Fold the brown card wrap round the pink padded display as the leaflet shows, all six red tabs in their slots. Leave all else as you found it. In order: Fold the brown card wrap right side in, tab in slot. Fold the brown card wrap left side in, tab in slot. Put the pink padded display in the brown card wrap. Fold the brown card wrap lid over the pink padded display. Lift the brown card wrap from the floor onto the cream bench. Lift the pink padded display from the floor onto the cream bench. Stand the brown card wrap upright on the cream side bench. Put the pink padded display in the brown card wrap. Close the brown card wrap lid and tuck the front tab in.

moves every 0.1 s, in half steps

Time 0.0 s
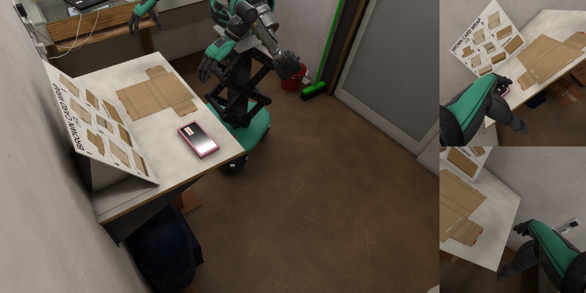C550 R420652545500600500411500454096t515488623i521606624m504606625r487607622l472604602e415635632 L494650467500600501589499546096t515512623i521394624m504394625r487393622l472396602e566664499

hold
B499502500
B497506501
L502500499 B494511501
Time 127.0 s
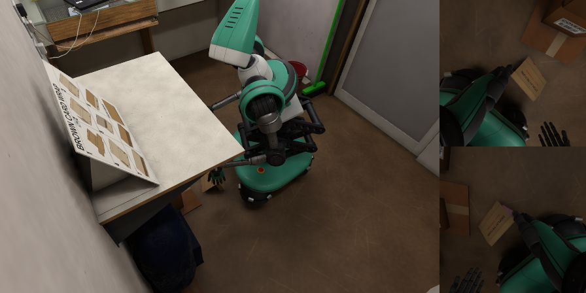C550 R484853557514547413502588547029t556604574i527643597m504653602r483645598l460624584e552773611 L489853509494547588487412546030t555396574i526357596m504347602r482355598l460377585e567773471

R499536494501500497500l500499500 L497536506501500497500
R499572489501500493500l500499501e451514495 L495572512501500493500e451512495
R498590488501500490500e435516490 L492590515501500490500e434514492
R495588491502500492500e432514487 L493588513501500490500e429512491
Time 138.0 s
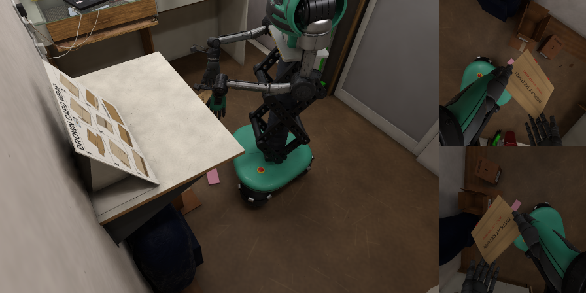C550 R486727544505549413486587547030t556604574i527643597m505654602r482645598l460623585e567676605 L489729524486549586503413550030t555396574i526356596m504347602r482356598l460377585e581676481

R502468492m499490510e503456489 L500468509504500500500e500456512
R502476492e503464489 L499476507e500464512
R503482494e503478489 L499482507m499509509r501502503e500476512
R503490494496500497500m500489510e503490489 Lm499510510r501503504e501490511
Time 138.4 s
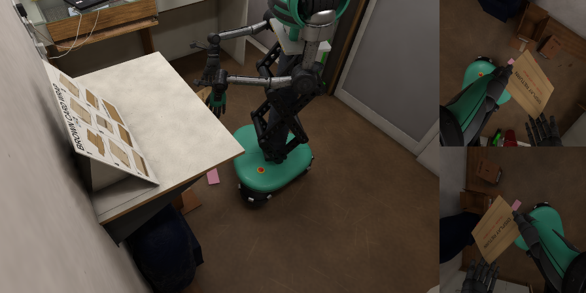C550 R486723543505548413486587547030t556604574i527643597m504654601r482645598l460623585e567669603 L489724524486549586503413550030t555396574i526356596m504347602r482356599l460377585e581669483

Lm499509509r501500499
Lm499510509
Rm501489511 Lm499509509r501498497
Rm501488512 Lm499510509
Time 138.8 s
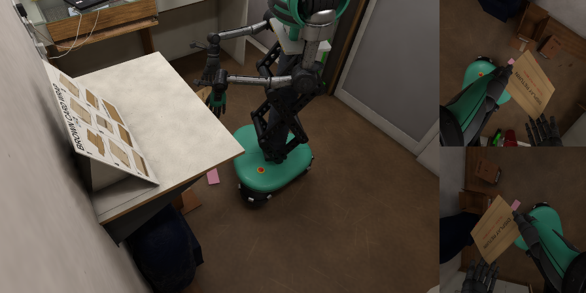C550 R486723544506549413487587548030t556604574i527643597m504653601r482645598l460623585e567668603 L489724524486549586503413550030t555396574i526356596m504347602r482357600l460377585e581669484

hold
R502498492m500489511 Lm499509509r501498496
Lm499509509r501497496
Lr501497495
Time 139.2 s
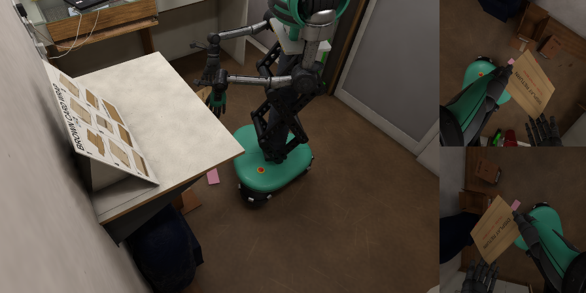C550 R486723544506549413487587548029t556604574i527643597m505653602r482645598l460623585e567668603 L489724524486549586503413550030t555396574i526356596m504347602r482356599l460377585e581669484

Lr501498495 B499499501
Lr502501500 B498499503
Lr501499496 B497498506
B497497508
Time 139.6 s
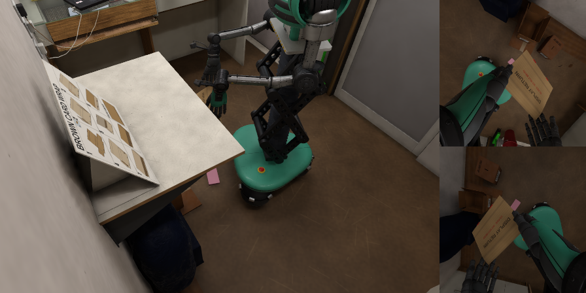C550 R487723543507549413487587548029t556604574i527643597m504653602r482645598l460623585e568668603 L490724523485549586502413550030t555396574i526356596m504347602r483355596l460377585e582669484

Lr501497495 B496496510
Lr500500501 B494496512
Lr499501504 B493496514
Lr499500502 B493495515
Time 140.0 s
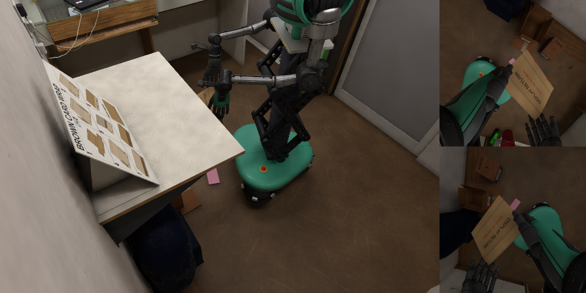C550 R489723542510549413485587547029t556604574i527643597m504653602r482645598l460623585e568669605 L493724522482549585500413550030t555396574i526356596m504347602r483353595l460377585e586669486

Lr499502503 B493495516
L499498507 B492494517
R501498493 Lm501509510 B492494518
B492494518
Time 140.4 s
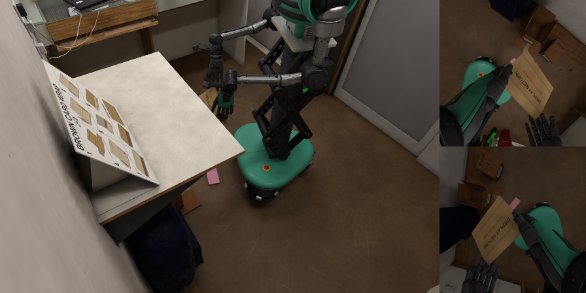C550 R492723540514549414482587546029t556604574i527643597m504653602r482645598l460623585e567668607 L497724521478549584498413550030t555396574i526356596m504346601r482355597l460377585e591669490

B492494518
Lm500510510 B491494517
Rm500490511 B491494517
B492495516
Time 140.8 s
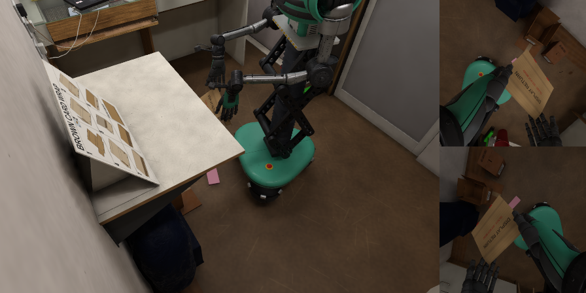C550 R496723539518549415480587545030t556604574i527643597m504654602r482645598l460623585e567669609 L502724520473549583495413550030t555396574i526356596m505346602r482355597l460377585e597669493

Lm500509509 B493495516
Rm500489512 Lm500510509 B494495514
Rm500488512 B495496512
Rm500487513 B495497510
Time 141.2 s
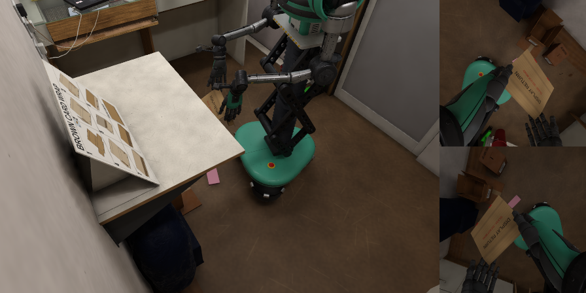C550 R498723538522549415478587545029t556604574i527643597m504653603r482645598l460623585e567669611 L505724519470549582493413549030t555396574i526356596m505346601r482355597l460377585e602669497

Rm500486513 Lm499510511r501500500 B496497509
Lm499511511 B497497507
Lm499511511 B498499504
Rm500490509 Lm499512512
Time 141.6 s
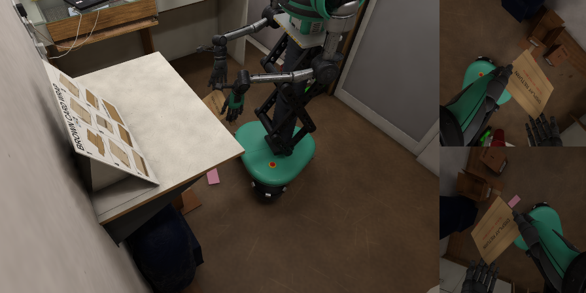C550 R499723538523549416478587544028t556604574i527643597m504651605r482645598l460623585e567668612 L506724519469549581492413550030t555396574i526356596m505346601r482355597l460377585e604669498

Rm500492508 Lr501501501 B499500501
Rm500492507 B499499503
Rm500492507 B498498505
Rm500493507 L499498510505500502500m499511511 B497498506
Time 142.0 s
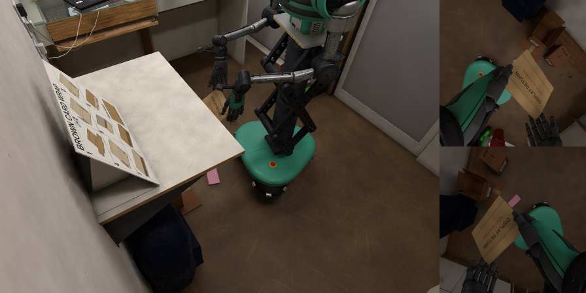C550 R500723537524549416477587544029t556604574i527643597m504653602r482645598l460623585e567669612 L507724519468549581492413549030t555396574i526356596m505347602r482355598l460377585e605669499

Rm500492508 Lm499511511 B496497508
B495497510
L498498505 B495496512
B494496513
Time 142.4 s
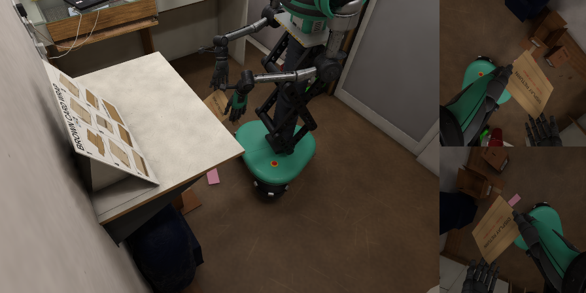C550 R502723537526549417476587543030t556604574i527643597m504654601r482645598l460623585e567669614 L509724519466549580491413549030t555396574i526356596m504347602r482355598l460377585e608669501

Rm500490510 B493495515
B492494516
B492494517
Rm501490510 Lr501500499 B492494517
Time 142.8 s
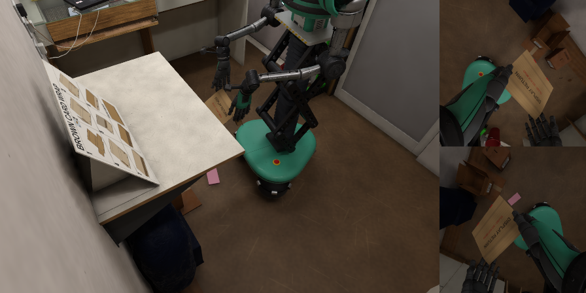C550 R505723536530549418474587542030t556604574i527643597m504654601r482645598l460623585e566669616 L514724518462549579488413548030t555396574i526356596m504347602r482355598l460377585e612669505

B492494518
Lm499510510 B492494518
Lr501501501 B492494518
Rm500490510 Lr500500501 B491494518
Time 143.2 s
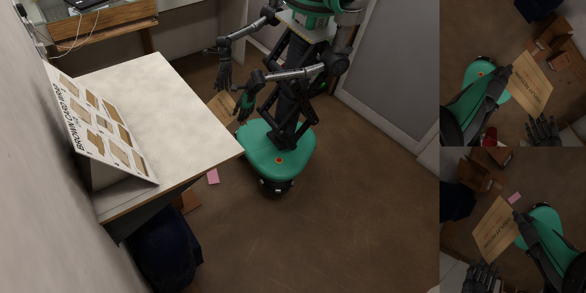C550 R509723535535549420472587541030t556604574i527643597m504654601r482645598l460623585e565669618 L518724518458549576486413547030t555396574i526356596m504347602r483356597l460377585e617669510

Lr500499499 B491494517
Lr500499500 B492495516
Rm500489511 Lr500500501 B493495516
Lm500510510r500501501 B493495515
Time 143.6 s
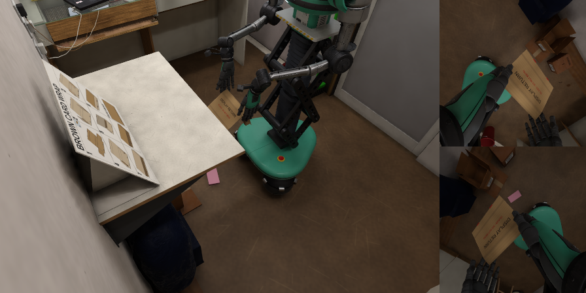C550 R512723535538549422470587539030t556604574i527643597m504654601r482645598l460623585e565668620 L523724518454549574483413547030t555396574i526356596m504347602r482354597l460377585e622669515

B494495513
Lr500499499 B495496512
Lm501510510r500500501 B495497510
Lr500501501 B496497508
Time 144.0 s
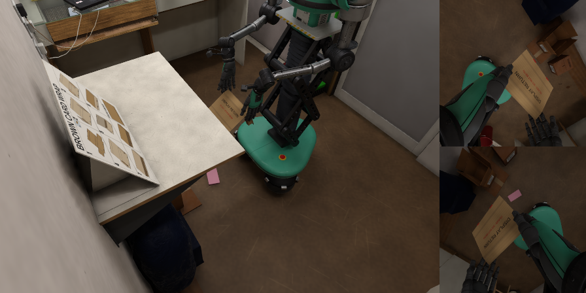C550 R514723535541549423469587538030t556604574i527643597m504654602r482645598l460623585e564668622 L525724518452549573482413546030t555396574i526356596m504347602r482354597l460377585e625669519

B497498506
Lr500504504 B498499505
Lr500499498
Lm499510510r500497495
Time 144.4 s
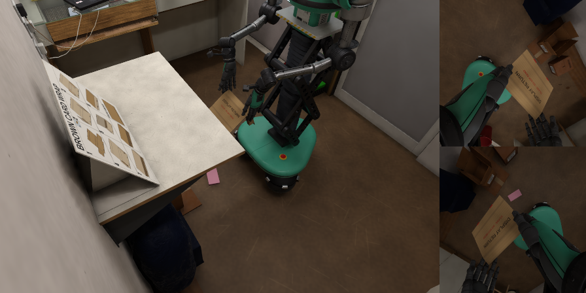C550 R515723534542549423468587538030t556604574i527643597m504654602r482645598l460623585e564669622 L526724518451549572481413546030t555396574i526356596m505347602r482359603l460377585e626669520

Rm500489511 Lr501495493
Lr501495493
Lr501496493
Lm498510510r501496493
Lr501496493
Lr501497493
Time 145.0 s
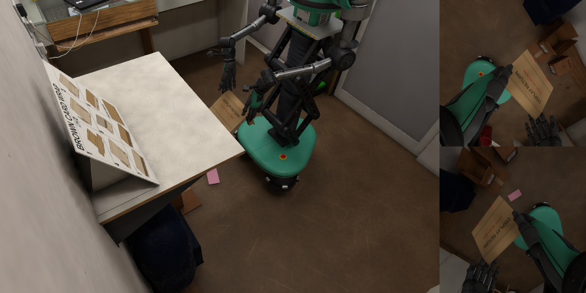C550 R515723534542549423468587538029t556604574i527643597m504653602r482645598l460623585e564668622 L526724518451549572481413546030t555396574i526356596m505346602r482356599l460377585e626669520

Lr501496492
hold
Lm499511511r500501502
Lr499503505
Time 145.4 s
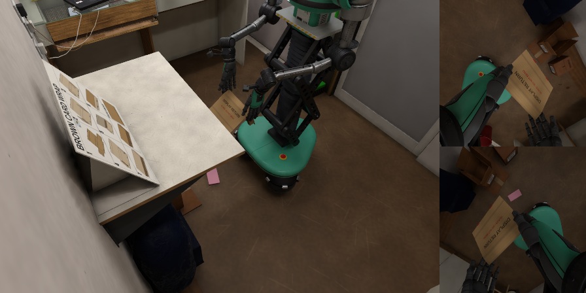C550 R515723534542549423468587538029t556604574i527643597m504653602r482645598l460623585e564668622 L526724518451549572481413546030t555396574i526356596m503346602r483353593l460377585e626669520

R503494494493500499500m501489511 L496492505503500505500m500511511r499504506
R502470487489500508500 L493470499498500513500r500501502
R500444484484500516500 L491446496491500521500m501510510r500501502
R499432482479498520500m500489511 L492434493489502526500m501510510
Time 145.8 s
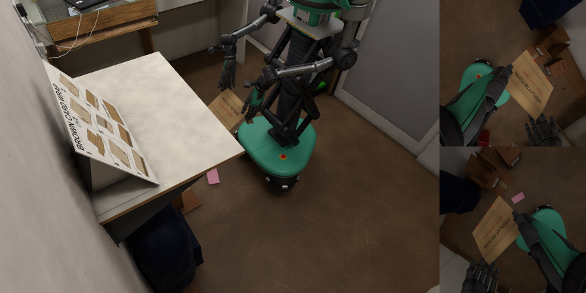C550 R515719534539549422464586535030t556604574i527643597m505653602r482645598l460623585e566668624 L526720517449549571485414549030t555396574i526356596m503347602r482355597l460377585e629668520

R499432482478498523500 L492432493488502529500m501510510r500500501
R500434479480500522500 L492436493488500529500
R500436479480500522500 L491436491489500526500m501510510
R498438480480498522500m500490510 L490436490489502526500r500499499
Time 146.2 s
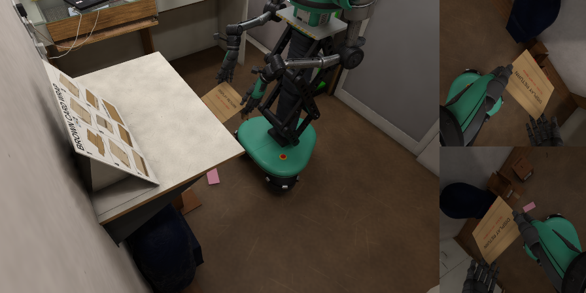C550 R513704530530546416447581525029t556604574i527643597m505653602r482645598l460623585e571668627 L524705513440546565502419559030t555396574i526356596m504347602r482355598l460377585e635668522

R498438480480498522500 L489438492488502527500r500499498
R497438481479498520500 L489440492488502529500
R499440482477498521500 L491440491488502529500
R498440480480498522500m499491510 L488438491489502526500m500509509r500499499
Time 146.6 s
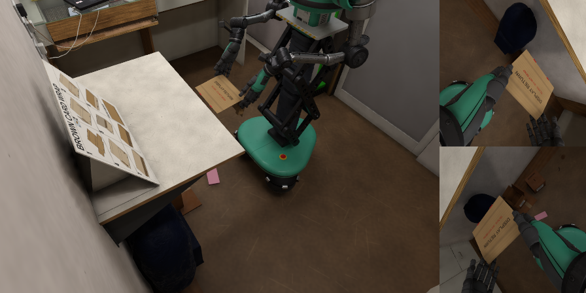C550 R511691527523541412433573516029t556604574i527643597m505653603r482645598l460623585e574667629 L522693510432541561516428567030t555396574i526356596m505347603r482356599l460377585e640667522

R499436478482498521500 L491436491489502526500
R500432479483498518500m500491509 L491432491490502524500r500499498
R499430482484498516500 L493430492491502521500r500498496
R503430485484498513500 L494428494494502519500
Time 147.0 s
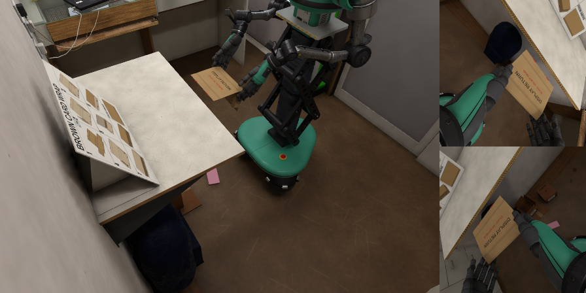C550 R510679524517536408424564511030t556604574i527643597m504653602r482645598l460623585e576667629 L521681507427537557525436573030t555396574i526356596m505347603r482355598l460377585e642666522

R505428484486498512500 L495428496495502516500r500499499
R505426484488496511500 L497428495495504516500r500499498
R503426485489496513500 L497426495495504516500
R503428485489496513500 L497426495495504516500m500508508r500498496
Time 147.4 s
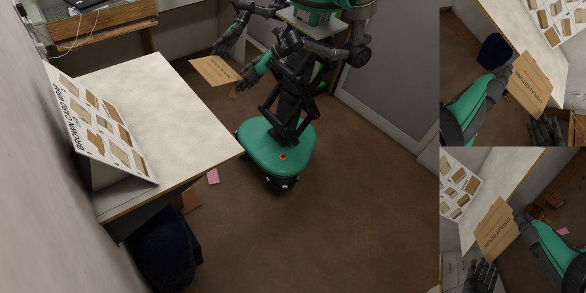C550 R510663522514531406417555506030t556604574i527643597m504653602r482645598l460623585e575667626 L520664505423532555532445577029t555396574i526356596m505347603r482356599l460377585e642666521

R503428485488496511500 L495426496492502515500r500499498
R502428483488496511500 L494428494492502515500
R497432479488498511500 L492432489495504516500m499508508r500498497
R487442468488496511500m500491508 L481442478495504516500r500498497
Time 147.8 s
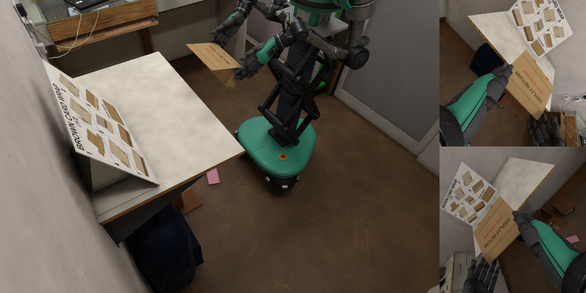C550 R509650520511527404413548503029t556604574i527643597m504653602r482645598l460623585e573668621 L520651503420528553536452580029t555396574i526356596m505347603r482357600l460377585e638667519

R475456454490496510500 L467456465494504515500m499507507r500498496
R465478444491496509500 L455476454495504512500r500498496
R456494440492496507500m500490509 L449492444499504510500r501498495
R450504438492496507500m500490510 L448502442498502508500r501497495
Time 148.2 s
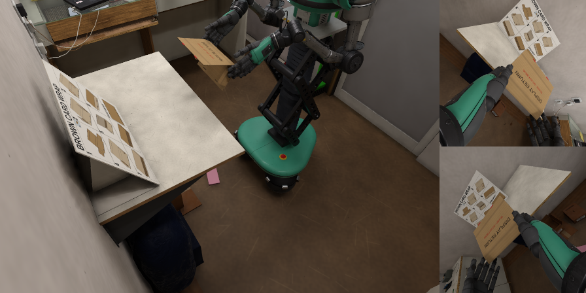C550 R502643510509523403409541501029t556604574i527643597m504653602r482645598l460623585e566669612 L511644492418523553541460582030t555396574i526356596m504347602r482355598l460377585e630668511

R451506440492498507500m501489510 L450504441498502508500r501497494
R451506440494498506500m501490510 L450504441498502508500r500499499
R450506441494498506500 L450506441498502508500m501508508r500502503
R450506441494498506500 L449506439498502508500
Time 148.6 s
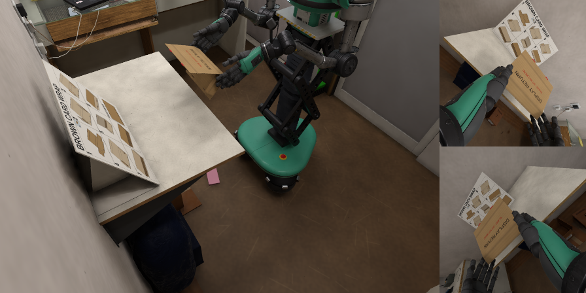C550 R492644500509520402407537499028t556604574i527643597m505650605r482645598l460623585e557667603 L502645481417521552543464583030t555396574i526356596m503347602r483353594l460377585e621666504

R450508441494498506500m500492507 L448506437498502508500
R448508442494498506500m500494506 L449506439498502508500m501507507
R448508442496498505500 L449510439498502508500
R447516445496498505500m500496505 L448514442m500506506
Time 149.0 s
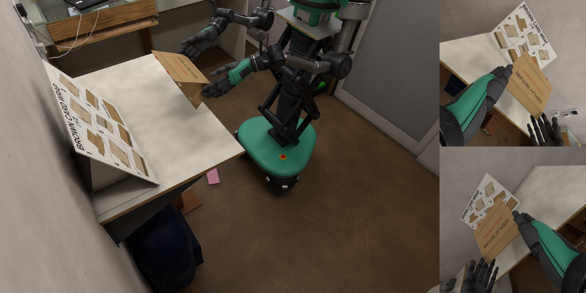C550 R479645487508517402405532498027t556604574i527643597m505649606r482645598l460623585e549664595 L490647467417518552545468583029t555396574i526356596m505348604r483355597l460377585e613663497

R446524447m499497503 L446522447497500504500
R450530454m499498502 L450528454499500503500m500505505
R458530461498500501500m500498503 L455532463
R466530471m500499501 L464528472m500504504
